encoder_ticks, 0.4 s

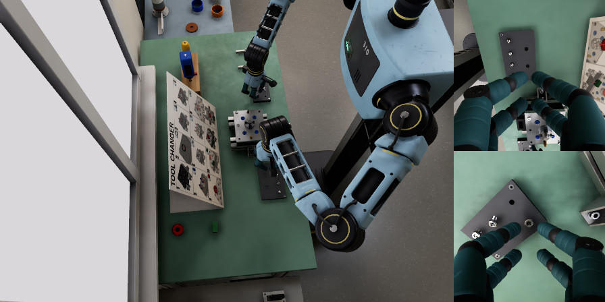R joints 33 53 -80 104 47 -64 7, 338 -226 884, 0 0 -100, 63 77 0, 18, tips 19 -17 131, 19 17 131, -19 17 131, -19 -17 131. L joints 56 50 -85 124 -120 85 71, 340 146 1034, 0 1 -100, 100 -7 0, 3, tips 19 10 131, 19 -10 131, -19 -9 131, -19 10 131. Torso joints 918. Base. Camera 482 577 2106, -1 -41 -91, -100 8 -2
2428,2655,1137,3227,2582,1314,2124,18,19,-17,131,19,17,131,-19,17,131,-19,-17,131,2682,2621,1080,3463,677,3012,2853,3,19,10,131,19,-10,131,-19,-9,131,-19,10,131,918,0,0,2048

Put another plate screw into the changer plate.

2420,2639,1133,3198,2575,1329,2120,18,19,-16,131,19,17,131,-19,17,131,-19,-17,131,2682,2621,1080,3463,678,3012,2853,3,19,10,130,19,-9,131,-19,-9,131,-19,10,131,918,0,0,2048
